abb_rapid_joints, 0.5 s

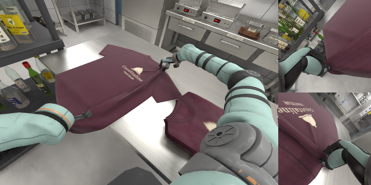R joints 33 84 -28 70 116 -52 -10, 544 -566 13, 1 0 -100, 99 16 0, 0, tips 13 37 102, 18 48 104, 3 48 104. L joints 94 39 -84 123 91 -121 159, 446 37 41, 0 0 -100, -97 -23 0, 0, tips 14 -39 102, 18 -49 105, 5 -44 103. Torso joints 180. Base. Head -35 40. Camera 168 -50 473, 48 -44 -76, -56 -82 12
T_ROB_R: MoveAbsJ [33.2,84.0,-28.5,70.3,116.2,-52.5,-9.8], vmax, fine, tool0;
T_ROB_R: g_MoveTo 0.0;
T_ROB_R: Set_thumb [13.1,36.9,102.0];
T_ROB_R: Set_index [18.4,47.6,104.4];
T_ROB_R: Set_middle [3.4,48.3,104.0];
T_ROB_L: MoveAbsJ [94.3,38.6,-84.1,122.6,91.0,-120.9,159.3], vmax, fine, tool0;
T_ROB_L: g_MoveTo 0.0;
T_ROB_L: Set_thumb [14.1,-38.6,102.1];
T_ROB_L: Set_index [18.4,-49.3,105.1];
T_ROB_L: Set_middle [4.7,-44.0,103.5];
Set_torso [180.3];
Set_base [0.0,0.0,0.0];
Set_head [-35.0,40.1];

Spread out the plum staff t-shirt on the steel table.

T_ROB_R: MoveAbsJ [35.9,87.2,-27.2,73.4,116.9,-54.6,-5.1], vmax, fine, tool0;
T_ROB_R: Set_thumb [17.2,62.1,87.4];
T_ROB_R: Set_index [16.4,27.8,94.6];
T_ROB_R: Set_middle [4.0,38.4,99.0];
T_ROB_L: MoveAbsJ [95.9,43.1,-81.7,125.2,90.2,-120.3,154.2], vmax, fine, tool0;
T_ROB_L: Set_thumb [17.3,-65.1,85.8];
T_ROB_L: Set_index [15.9,-27.3,94.4];
T_ROB_L: Set_middle [4.5,-36.8,99.9];
Set_base [0.0,-0.1,0.0];
Set_head [-34.9,40.1];
